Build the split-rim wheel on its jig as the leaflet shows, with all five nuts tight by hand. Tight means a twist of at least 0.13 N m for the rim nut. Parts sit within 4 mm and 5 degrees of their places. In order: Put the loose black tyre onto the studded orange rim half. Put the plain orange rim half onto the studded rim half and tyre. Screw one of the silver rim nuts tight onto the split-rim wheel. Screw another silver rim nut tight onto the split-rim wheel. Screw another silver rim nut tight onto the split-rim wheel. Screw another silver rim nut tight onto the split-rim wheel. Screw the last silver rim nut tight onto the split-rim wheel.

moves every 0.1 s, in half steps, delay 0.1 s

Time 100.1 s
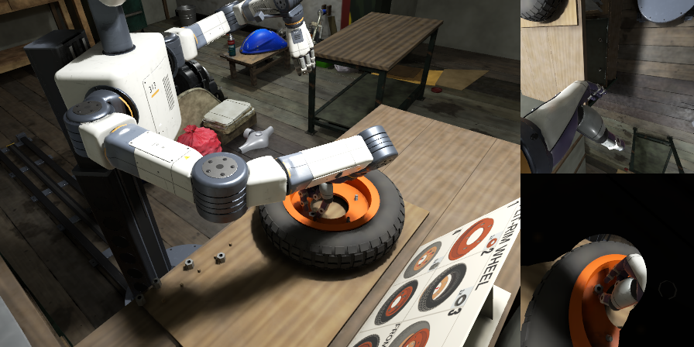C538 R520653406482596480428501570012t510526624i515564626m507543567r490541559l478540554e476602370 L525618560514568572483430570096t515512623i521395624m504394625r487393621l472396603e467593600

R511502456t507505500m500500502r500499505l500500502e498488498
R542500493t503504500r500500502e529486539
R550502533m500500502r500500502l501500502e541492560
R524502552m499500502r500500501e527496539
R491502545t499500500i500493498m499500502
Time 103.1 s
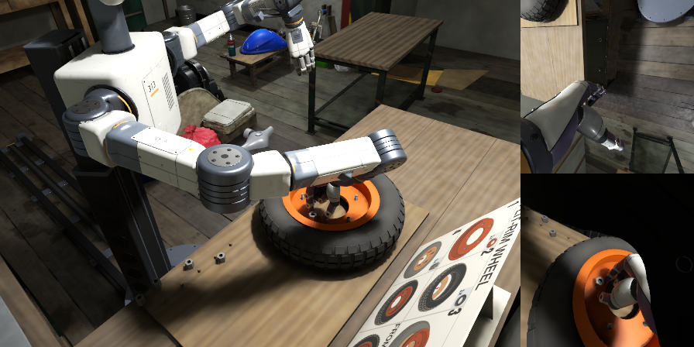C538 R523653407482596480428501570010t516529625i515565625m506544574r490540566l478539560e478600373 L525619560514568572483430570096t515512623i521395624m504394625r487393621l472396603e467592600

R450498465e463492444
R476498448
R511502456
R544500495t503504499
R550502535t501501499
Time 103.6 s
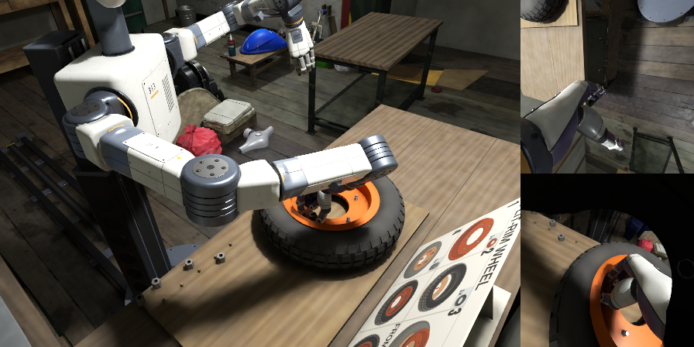C538 R520653399482596481429501570010t515529625i515565625m506544574r490540566l478539560e474599366 L524618560514568572483430570096t515512623i521395624m504394625r487393621l472396603e467593600

R522500554
R489500546t499499500
R456500505e473496459
R450498465e459492442
R478498446e474492463
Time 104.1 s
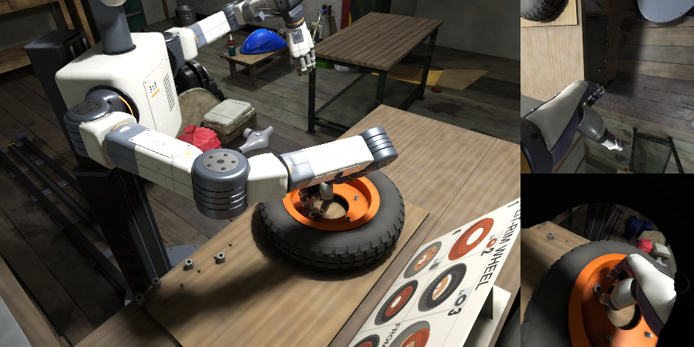C538 R519653405483597480428502570015t507524624i515565625m506544574r490540566l478539560e475599368 L525618560514568572483430570096t515512623i521395624m504394625r487393621l472396603e467592600

R511502454t509505500
R544500495
R552500532t501501500
R529502545
R506502532
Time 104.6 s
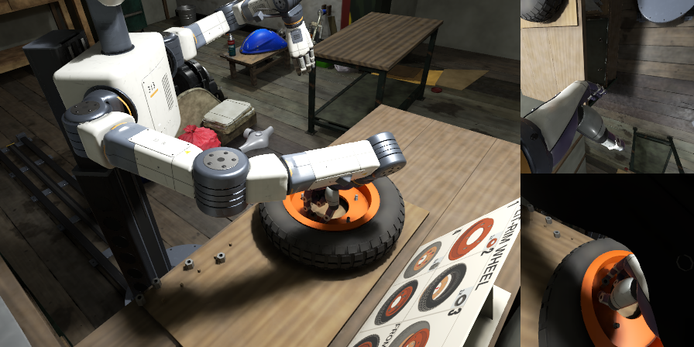C538 R525653405482596481428501570011t516529624i515566626m506544574r490540566l478539560e479599374 L525618560514568572483430570096t515512623i521395624m504394625r487393621l472396603e467593600

R491502513
hold
hold
hold
hold
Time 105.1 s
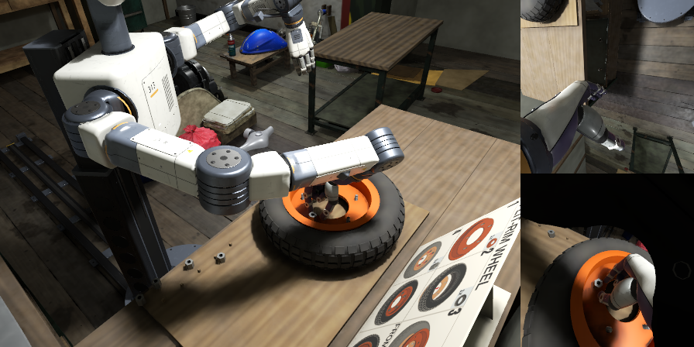C538 R524653406482596480428501570010t515529624i515565625m506544574r490540566l478539560e478600373 L525618560514568572483430570096t515512623i521395624m504394625r487393621l472396603e467593600

hold
hold
hold
hold
R493502509
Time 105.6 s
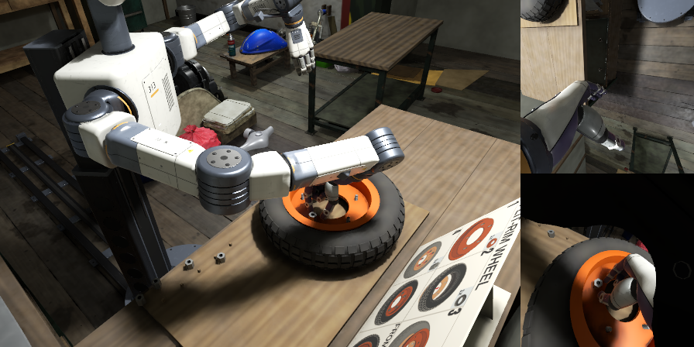C538 R524653406482596480428501570010t515529624i515565625m506544574r490540566l478539560e478600373 L525618560514568572483430570096t515512623i521395624m504394625r487393621l472396603e467593600

R481502512
R463502490
R456500463e466492448
R480500448
R511502452t509506500
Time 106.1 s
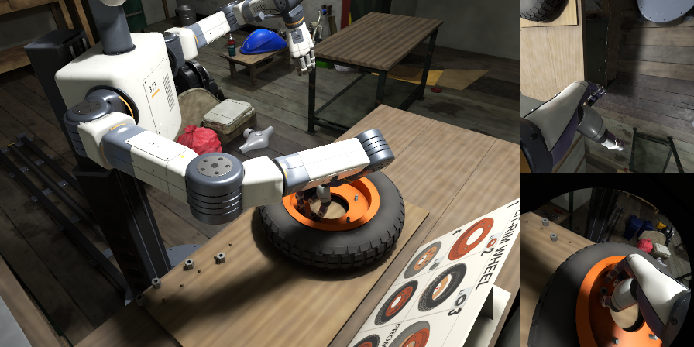C538 R518653404483596480428501570016t509523625i515565625m506544574r490540566l478539560e475599367 L525618560514568572483430570096t515512623i521395624m504394625r487393621l472396603e467593600

R542500493
R550500533t501501500
R524500554
R491500545
R457502507t499500500
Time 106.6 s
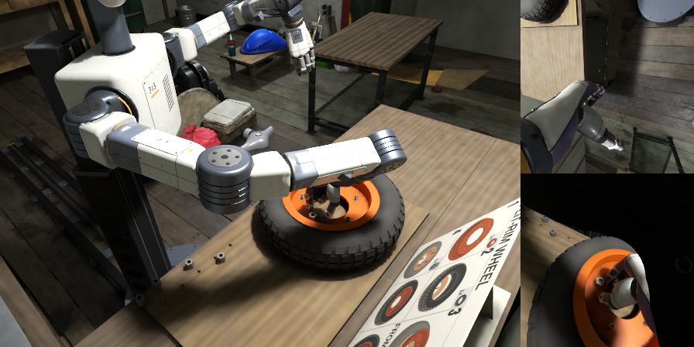C538 R523654407482596480428501570010t516529624i515565625m506544574r490540566l478539560e478600373 L525618561514568572483430570096t515512623i521395624m504394625r487393621l472396603e467593600

R448500468e463492444
R476500448
R511502454t509505500
R542500493t505505499
R550500533t501501500
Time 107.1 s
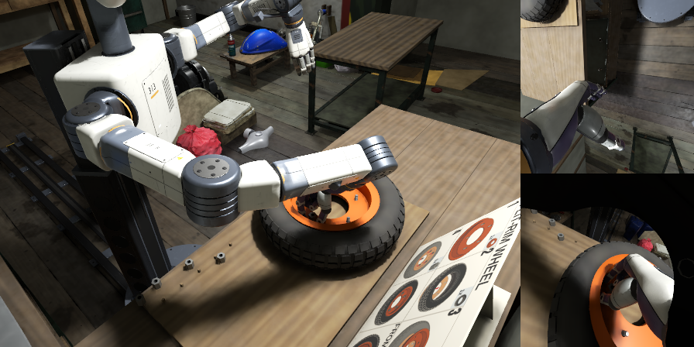C538 R521654400482596481429501570010t516529624i515565625m506544574r490540566l478539560e475599369 L525618560514568572483430570096t515512623i521395624m504394625r487393621l472396603e468593600

R522500552
R489500544
R456500503
R450500465e459492442
R478500446
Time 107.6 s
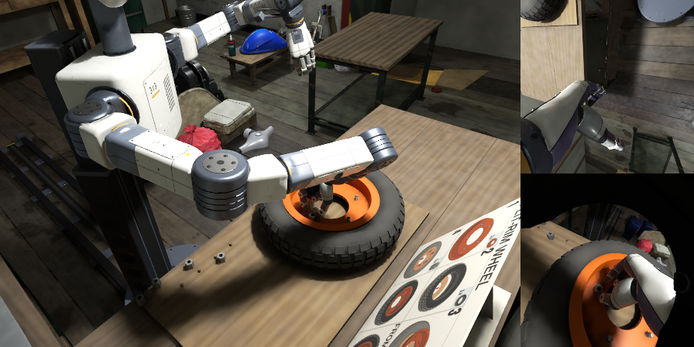C538 R519653405483597480428501570015t507524625i515565625m506544574r490540566l478539560e475599367 L525618560514568572483430570096t515512623i521395624m504394625r487393621l472396603e467593600

R511504454t509505500
R544500495t504504499
R552500534t501501500
R524500554
R489500546
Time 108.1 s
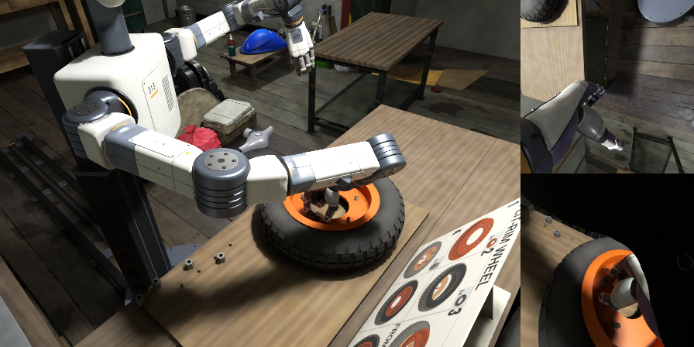C538 R525654405482596480428501570011t516529625i515566626m506544574r490540566l478539560e479600374 L525618560514568572483430570096t515512623i521395624m504394625r487393621l472396603e467593600

R454502505e473494457
R448500466
R476500448
R511502452
R542500493t505505499
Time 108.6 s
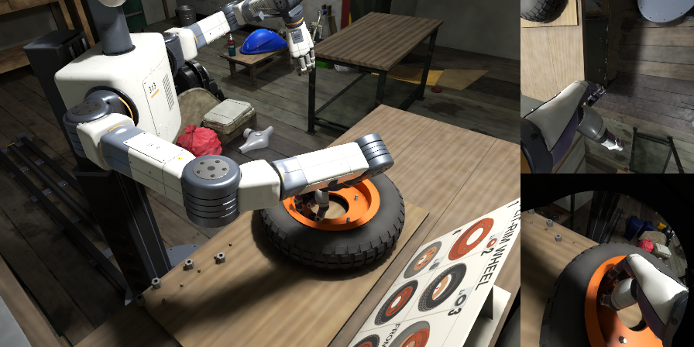C538 R519654400482596480428501570011t514528625i515565625m506544574r490540566l478539560e474599366 L525618560514568572483430570096t515512623i521395624m504394625r487393621l472396603e467593600

R550500533t501501499
R524502552
R489500542t499499500
R456500503e475494459
R448498466e461492442
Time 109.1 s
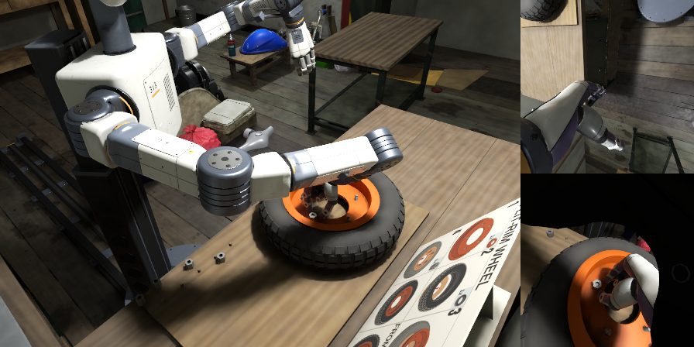C538 R522654408482596480428501570010t515529624i515565625m506544574r490540566l478539560e478600373 L525618560514568572483430570096t515512623i521395624m504394625r487393621l472396603e467593600

R478500448e476494464
R511502454t508505500
R544500495t504504500
R550498535t501501500
R524500554
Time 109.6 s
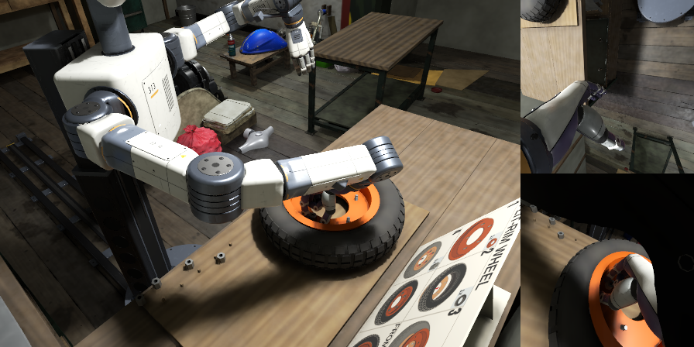C538 R523654402482596481428500570013t516529624i515571626m506544574r490540566l478539560e477600372 L524618560514568572483430570096t515512623i521395624m504394625r487393621l472396603e467593600

R491500543
R456502505
R448500466e459494440
R476498448e478492464
R511502454t508505500
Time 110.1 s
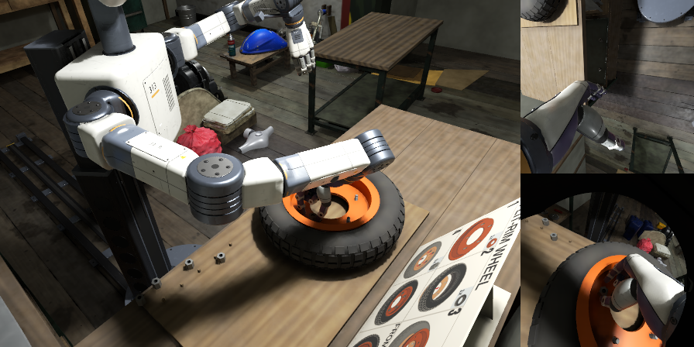C538 R517654402482596480428501570014t513525625i515565625m506544574r490540566l478539560e474599366 L525618560514568572483430570096t515512623i521395624m504394625r487393621l472396603e467593600

R544500495
R550500533t501501500
R522500552
R489500542t499500500
R456502503
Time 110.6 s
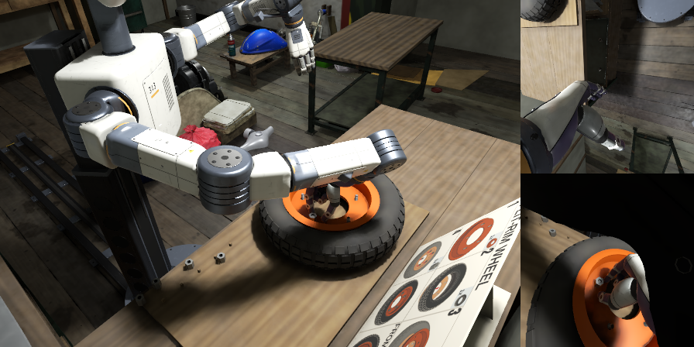C538 R524654406482596480428501570011t516529624i515565625m506544574r490540566l478539560e479600374 L525618560514568572483430570096t515512623i521395624m504394625r487393621l472396603e467593600

R448500468e463492444
R471498461
R499500474500498502500t508505500
R518500496500484502500t505505499
R519500510500468500500t501501500e526480537
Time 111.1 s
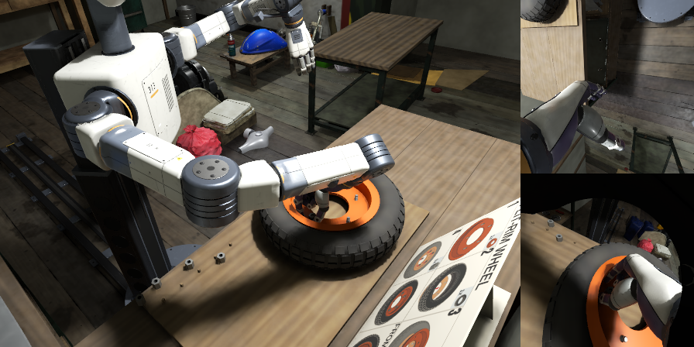C538 R518654401482596480427501569011t515528625i515565625m506544574r490540566l478539560e474599366 L524618560514568572483430570096t515512623i521395624m504394625r487393621l472396603e467593600

R512500513500458500500e527464539 Le498494500
R505498507500460500500e522458534 Le498494500
R500500502500474500500e510474519
Le502508500
hold
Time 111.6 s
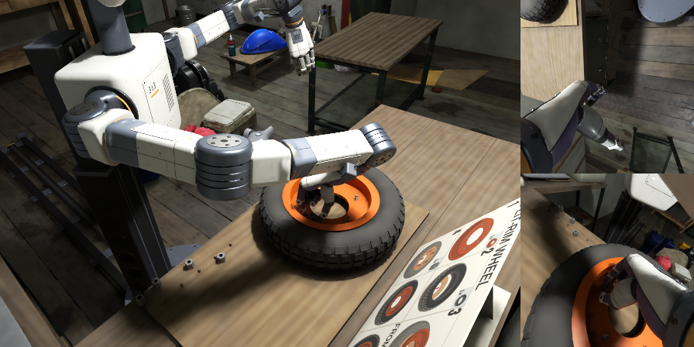C538 R520654403489596476411501546010t515529625i515565625m506544574r490540566l478539560e479593374 L525618560514568572483430570096t515512623i521395624m504394625r487393621l472396603e467592600

hold
hold
hold
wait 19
Rt499505500i500496500
hold
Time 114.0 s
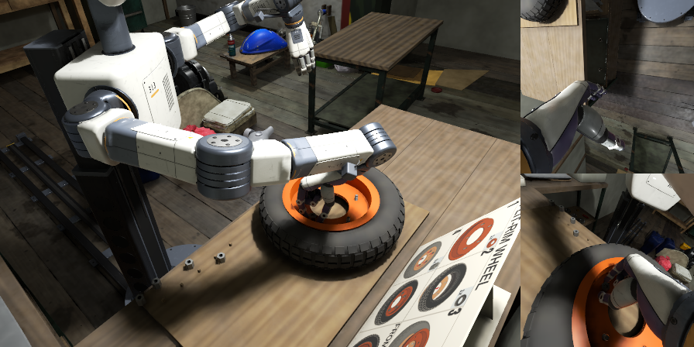C538 R520654403488596476411501546010t515529625i515565625m506544574r490540566l478539560e479593374 L525618560514568572483430570096t515512623i521395624m504394625r487393621l472396603e467593600

Rt500506500i500495500
R500500502498502500500t500501500
R500500502498514500500t502516494i503485494m500500499r500500498l501500499
R500500500500530500500t504532485i506470485m500500497r500500497l501500497
R502500498502540500500t506543476i508462476r500500497
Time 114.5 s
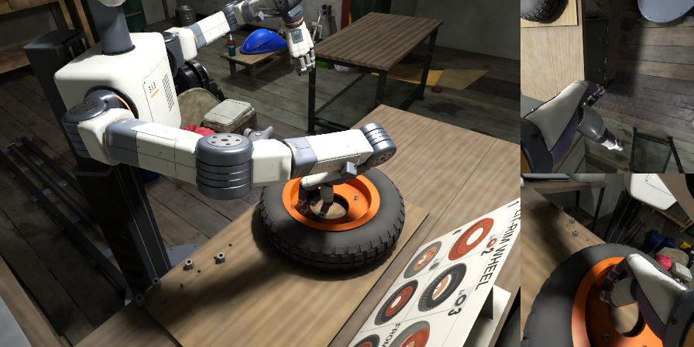C538 R520654403487596476414501551004t515533624i516559625m506544574r490540565l479539559e478593373 L525618560514568572483430570096t515512623i521395624m504394625r487393621l472396603e467593600

R502498498500542500500i508463478m500500497r500500497l501500497
R502498500500544500500i508462477m500500497r500500497e485500478
R500500500500544500500m500500497r500500497l501501498
R502500502500542500500t511540478m500500497r500500497l500500498
R502500502500542500500
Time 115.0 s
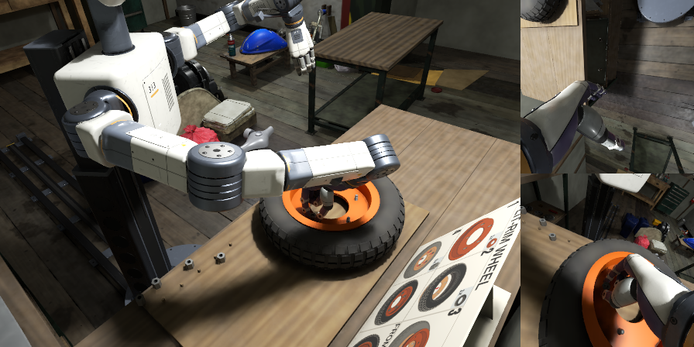C538 R520654403479596482438501578001t510535623i516559625m507544569r490540561l479539555e474594367 L525618560514568572483430570096t515512623i521395624m504394625r487393621l472396603e467593600

R502500502502542500500t513540478m500500497r500501497l500500498
R502500500502542500500e472496469
R502500500500542500500m500500497
R502500500500544500500t513540477m500500497r499501499l500501499
R502500500500544498500
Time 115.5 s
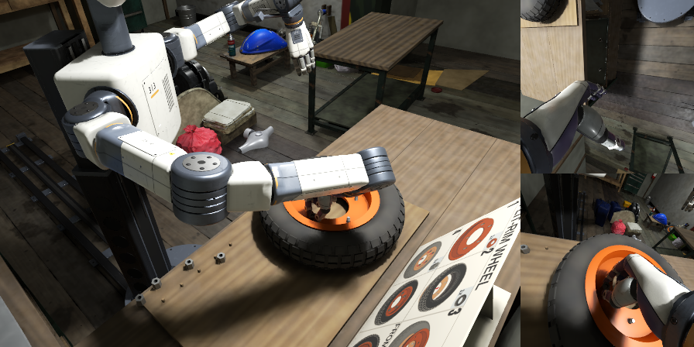C538 R521654403474596490469501595001t509535623i517559625m507544564r490541557l479539552e468594360 L525618560514568572483430570096t515512623i521395624m504394625r487393621l472396603e467593600

R502500500502542498500
R502500500502542498500t517539478i507463477m500501500r500501499l500501499
R504500502502540500500e469496471
R504500502500528500500t520539478m500501500r500501499l500501499
hold
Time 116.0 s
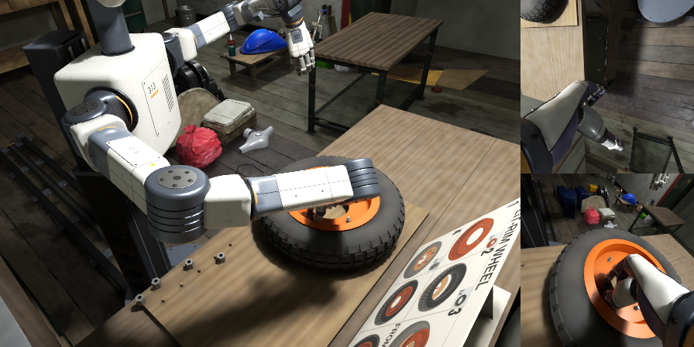C538 R520654403473596499500501600000t506537622i517559625m507545563r490542556l478541551e462594353 L525618560514568572483430570096t515512623i521395624m504394625r487393621l472396603e467593600

hold
Rt521539477
hold
Rt522540477i507463478
hold
